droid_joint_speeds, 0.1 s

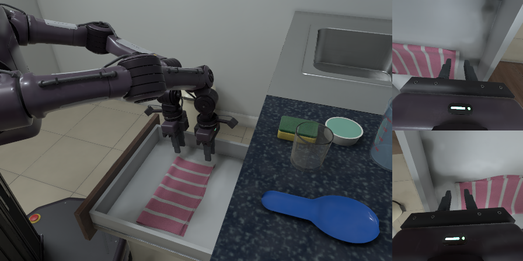R joints 90 4 -127 51 -65 16 7, 600 -124 635, 2 -13 -99, -71 -70 8, 31. L joints 72 9 -89 68 -70 -14 99, 520 -44 636, 7 -17 -98, 72 69 -7, 31. Torso joints 554. Camera 250 -787 1348, 32 71 -63, 91 -42 -1

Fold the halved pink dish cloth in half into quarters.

[-0.13, -0.07, -0.05, -0.16, 0.08, 0.00, -0.03, 0.71, -0.11, -0.06, -0.06, -0.11, 0.13, -0.04, -0.08, 0.72, 0.000]
